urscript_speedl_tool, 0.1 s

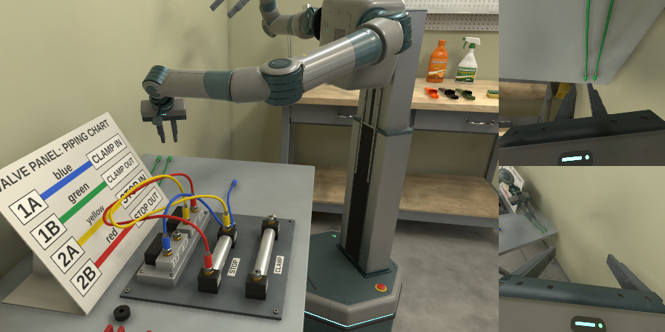R -115 67 1733, -68 64 -36, -57 -16 80, 128. L -263 434 1190, -7 83 56, -99 1 -14, 28. Base. Camera 549, 0 41 91, 100 0 0

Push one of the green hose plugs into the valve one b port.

speedl(in_tool([0.000, 0.000, 0.000, 0.00, 0.00, 0.00]), a=5) # right
rq_move(0) # right
speedl(in_tool([-0.021, 0.033, 0.143, 0.12, -0.07, 0.21]), a=5) # left
rq_move(199) # left
set_base([0.000, 0.000, 0.00])
